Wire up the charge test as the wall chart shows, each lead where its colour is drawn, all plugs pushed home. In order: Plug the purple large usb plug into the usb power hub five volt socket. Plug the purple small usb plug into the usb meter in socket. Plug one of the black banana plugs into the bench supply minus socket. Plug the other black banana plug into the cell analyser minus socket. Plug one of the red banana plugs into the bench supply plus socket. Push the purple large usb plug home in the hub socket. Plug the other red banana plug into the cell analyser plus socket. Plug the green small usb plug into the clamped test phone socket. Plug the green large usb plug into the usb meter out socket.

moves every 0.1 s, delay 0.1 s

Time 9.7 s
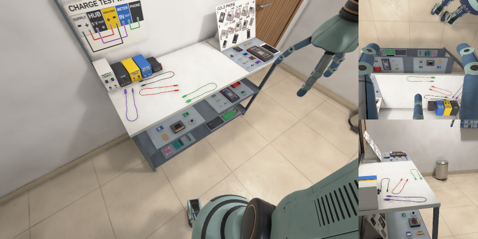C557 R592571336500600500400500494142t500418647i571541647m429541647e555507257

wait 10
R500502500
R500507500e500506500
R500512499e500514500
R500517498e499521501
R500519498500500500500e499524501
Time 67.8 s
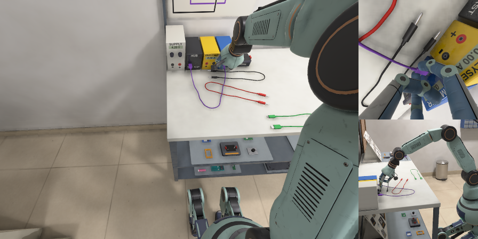C557 R553606391504587550495451587018t500528600i512501644m489501644e550520279

hold
R499498502503499500500
R499496503505499500500
R499495504505500500500
R499496506
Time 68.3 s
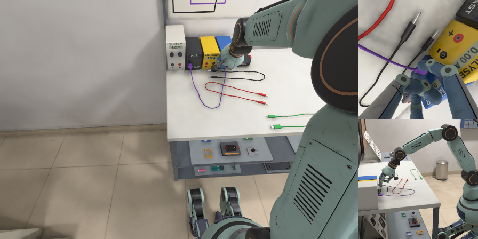C557 R553605391504585553494447585018t500528600i512500644m489499644e550519278

R499498508
R499500507
R500500505501500500500
hold
hold
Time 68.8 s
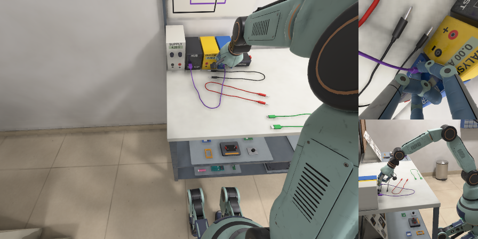C557 R553604394504584555494445584014t500528600i509500643m492499642e550520279

R500500499
R500500498
R500501498
hold
R500500500
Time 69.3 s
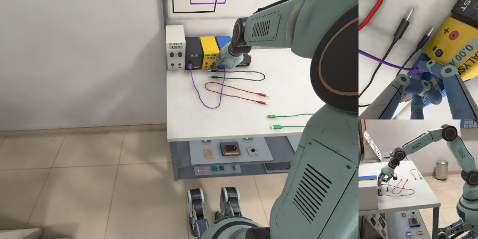C557 R553604393504583555494445583017t500528600i511502644m490501644e550519278

hold
Rt500500502i505503499m495504499
Ri507504499m493504499
Rt500500502i507505499m493505499
Ri507505499m493505499
Rt500500498i502504502m496505502
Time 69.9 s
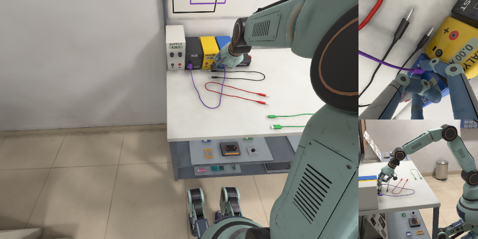C557 R553604393504583555494445583027t500528602i518506643m484505643e550519278

Ri499502503m499503503
Ri492500502m501501503
Ri490501501
Ri489501501m502500501
Rt500500501i495503501
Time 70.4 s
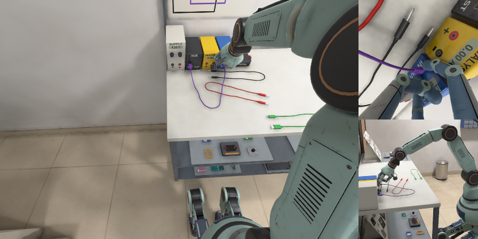C557 R553604393504583555494445583026t500528600i513508646m482508645e550519278

Rt500500502i500504501
Rt500500502i506505500
Rt500500502i507504499
R501501500i508503499
R500501494504501501500i509502499
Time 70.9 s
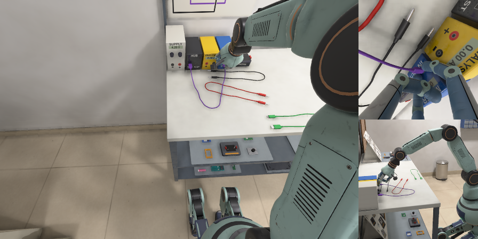C557 R553604393504583555494445583027t500528602i515508645m483509646e550519278

R500502489507502503500i510502500
R500502486507502504500i502500501
R501502486506502505500i496500502
R501501491504501503500i494499502
Ri495499501
